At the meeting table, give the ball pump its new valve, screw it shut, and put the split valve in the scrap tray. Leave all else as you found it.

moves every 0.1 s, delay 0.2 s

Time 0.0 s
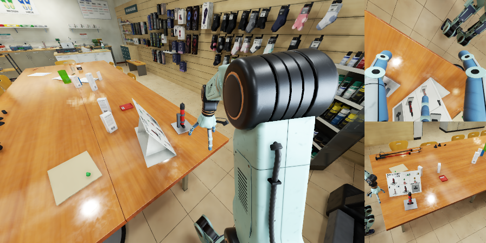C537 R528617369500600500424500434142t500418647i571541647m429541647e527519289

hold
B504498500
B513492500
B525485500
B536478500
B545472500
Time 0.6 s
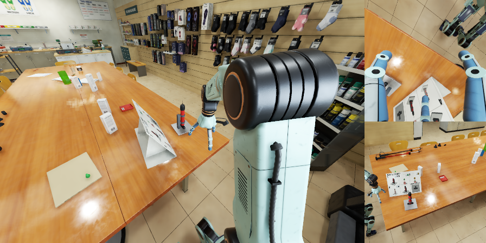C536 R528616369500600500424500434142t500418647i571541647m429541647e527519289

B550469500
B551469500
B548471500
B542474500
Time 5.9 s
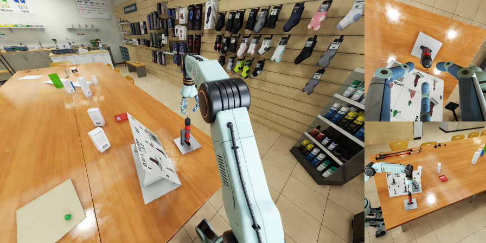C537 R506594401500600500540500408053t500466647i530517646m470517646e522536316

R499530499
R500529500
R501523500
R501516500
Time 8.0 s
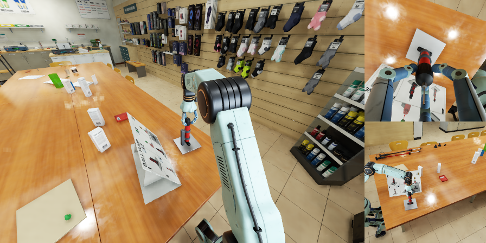C537 R506614399500600500541500409034t500473647i520512647m479512647e521535315

R499500500500461500500t500519492i477486486m525486487
R499500501500451501500t500529485i467478473m535480475
R499500501500446501500t500532482i464474468m538481470
R499499500500444500500t500530482i468471470m540484470
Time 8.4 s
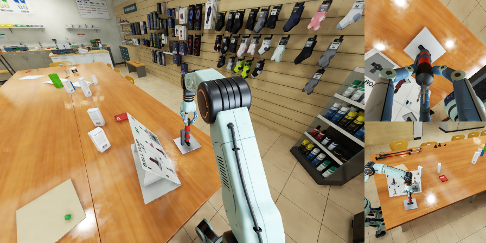C537 R506614399500600500576500435029t500476646i516515646m480508646e521535315

R498499499500443500500i471470471
R498499499500444500500i471469471m542486469
R499499499500444500500m541485470
R499499499500444500500
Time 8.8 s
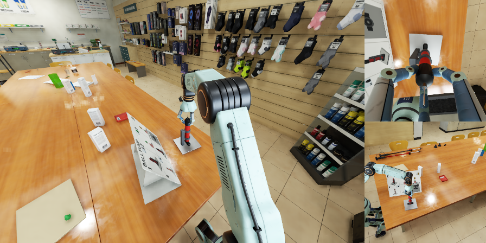C537 R506614399500600500599500511028t500477645i514516645m480507646e521535315

R499499499500444500500
R499499499500444501500
R499499499500444501500
R499499499500446500500t500529483i468470469m539484470
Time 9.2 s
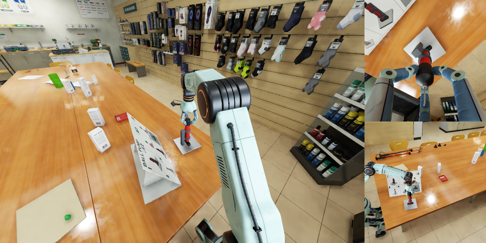C537 R506614399500600500559500581028t500477645i516514646m481509645e521535315

R499498499500445500500
R499498498499445500500
R500498498499445500500
R500498498500444500500
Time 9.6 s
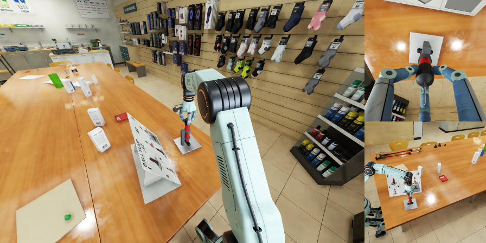C537 R506614400500600500481500598028t500477645i517514646m482510645e521535315

R500498498500445500500
R500498498500445499500
R500498498500445499500i467470469m538484470
R501498498500445499500
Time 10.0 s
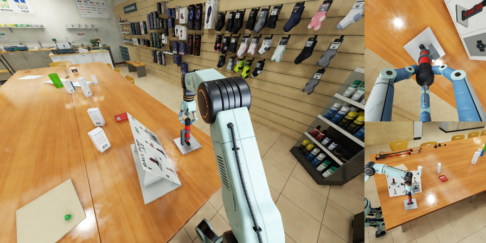C537 R506613400500600500415500553028t500477645i518514646m483510645e521535315

R501498498500445500500
R501498498500445500500
R502498498500446499500
R502498499500445499500
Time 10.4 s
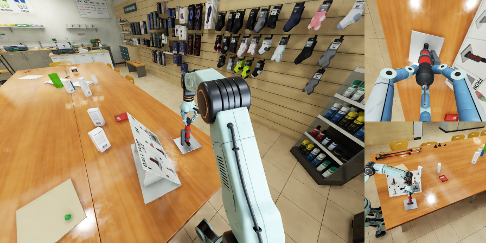C537 R506613399499600500404500473028t500477645i518513646m483510645e521535315

R502498499500445500500
R503498499501447500500
R503498500501455500500m537484471
R503498500500467500500
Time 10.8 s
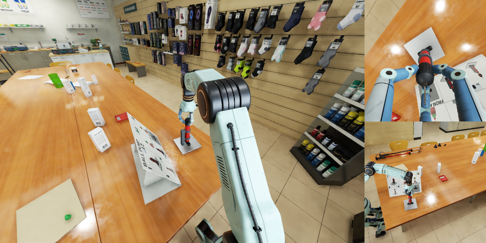C537 R506613399500600500453500412028t500477645i519512646m483511645e521535315

R502498501500482500500
R502498501501494500500
hold
hold
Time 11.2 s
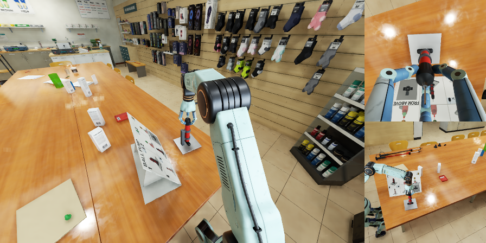C537 R506613399500600499493499400028t500477645i519512646m484511645e521535315

Rt500516493i479485488m521491489
Rt500499500i499500500m500499500
Rt500498500i501501500m498501500
R502499501500503500500t500496500i503501500m497502500
R501499501500513500500t500493500i507503499m493504499
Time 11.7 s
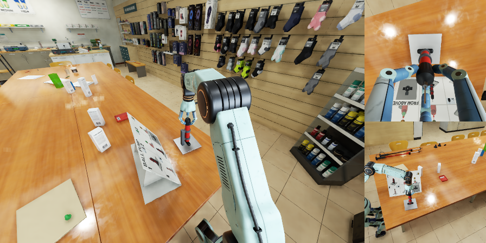C537 R506613399500600500493500400031t500475646i520514647m482512646e521535315

R501499500500526500500t500493501i508503500m492504500
R500500500500540500500t500497501i505502500m492503500
R500500500500550500500m496501501
R500500500500554500500
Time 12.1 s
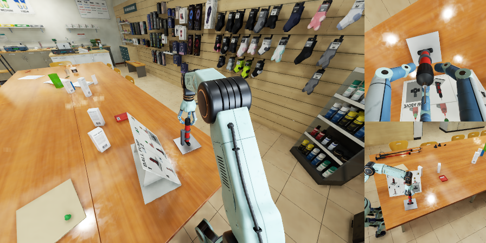C537 R506613399500600500467500406046t500468646i526516646m475516646e521535315

R500500500500554500500
R500501500500555500500
R500501500500555500500t500499500
R500500500500554500500
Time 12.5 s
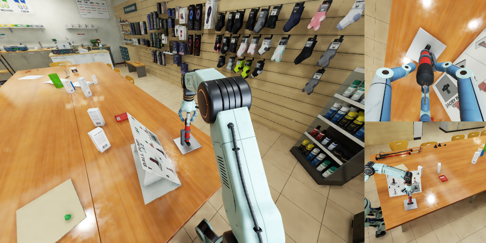C537 R506613399500600500409500459047t500469646i527516647m472516647e521535315

R500499500500554500500
R500500500499555500500
R500500500499556500500
R500500500500555500500
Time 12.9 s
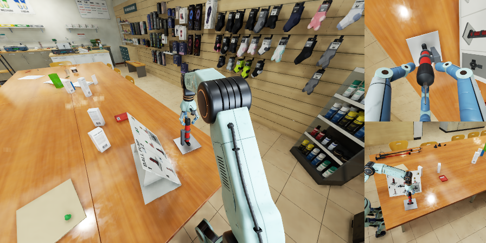C537 R506613399500600500408500538048t500468646i527516647m472516647e521535315

R500500500501555500500
R499500499500555500500
R499500500500555500500
R500500500500555500500
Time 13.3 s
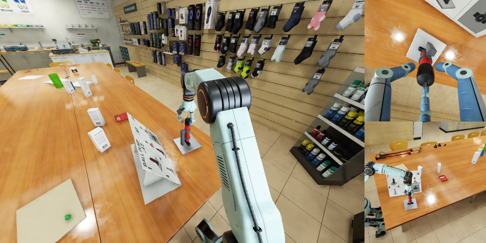C537 R506613399500600500465500594048t500468646i527516647m472516647e521535315

R500499500500555500500
R500499500500554500500
R500500500500555500500
R501501500500555500500
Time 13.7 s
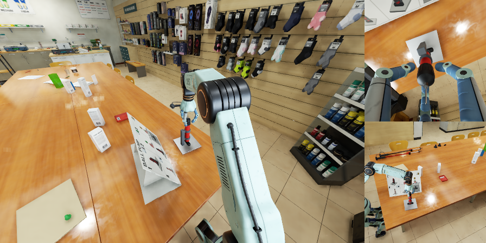C537 R506613399500600499545500589048t500468646i527516647m472516647e521535315

R501501500501554500500
R500500500501554500500
R500499500500555500500
R500500500500555500500
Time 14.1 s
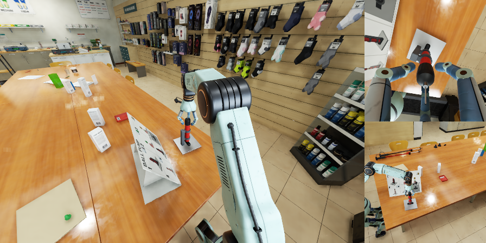C537 R506613399500600500593500537048t500468646i527516647m472516647e521535315

R500501500500554500500
R500500500500554500500
R500500500500552500500
R500500500500545500500
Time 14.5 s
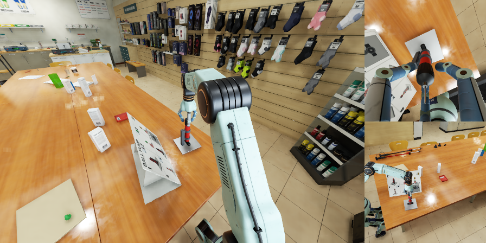C537 R506613399500600500586500448048t500468646i527516647m472516647e521535315

R500500500500533500500
R500500500500518500500
hold
R500500500500501500500
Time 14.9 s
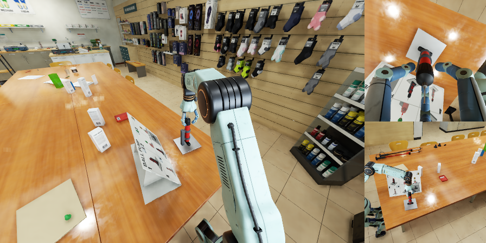C537 R506613399500600500542500409048t500468646i527516647m472516647e521535315

hold
Rt500505500i496497500m504497500
hold
R500500500500499500500i496497500m504497500
Rt500504500i496497500m504498500
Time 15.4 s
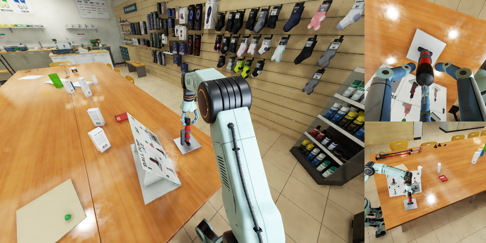C537 R506613399500600500540500408044t500470646i526515647m474515647e521535315

Rt500504500i496498500m504498500
Rt500504500i496498500m504498500
Rt500499500i496498500m504498500
Rt500501500i499499500m501500500
